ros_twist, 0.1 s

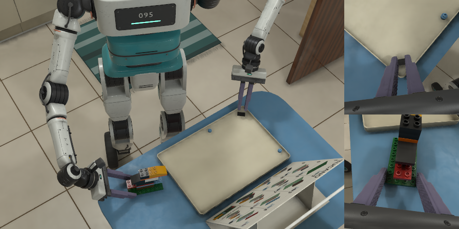R 549 -124 17, -5 73 -68, 100 7 0, 62. L 290 363 50, 44 -15 -88, -31 -95 0, 15. Base. Camera 1241 -133 1462, -56 12 -82, 18 98 3

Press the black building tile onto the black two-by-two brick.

right_twist: {linear: {x: 0.000, y: 0.000, z: 0.000}, angular: {x: 0.00, y: 0.00, z: 0.00}}
right_gripper: {position: 0.052}
left_twist: {linear: {x: 0.024, y: -0.008, z: -0.063}, angular: {x: 0.00, y: 0.00, z: 0.00}}
left_gripper: {position: 0.000}
cmd_vel: {linear: {x: 0.000, y: 0.000}, angular: {z: 0.00}}
